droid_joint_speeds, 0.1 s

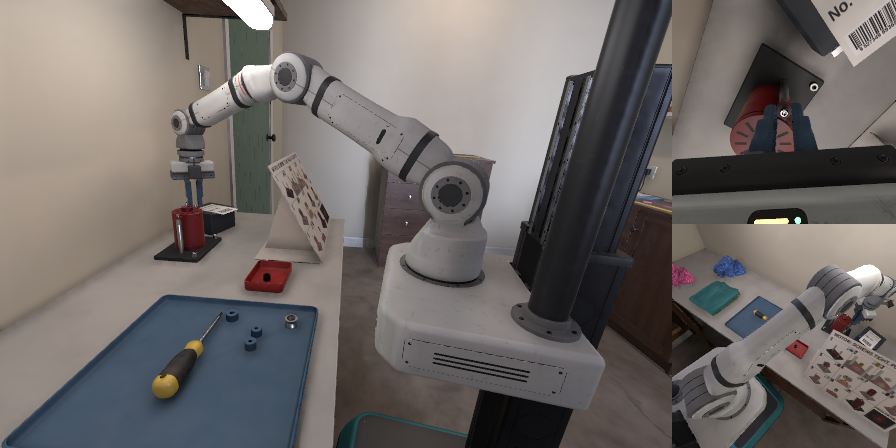R joints 14 57 56 0 67 30, 750 -174 911, 0 0 -100, -69 -72 0, 15. Torso joints 484. Base. Camera 156 613 1164, 19 -93 -31, -97 -22 6

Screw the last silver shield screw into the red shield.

[0.00, -0.02, -0.03, 0.00, 0.06, 0.00, 0.79, 0.001, 0.000, 0.000, 0.00]
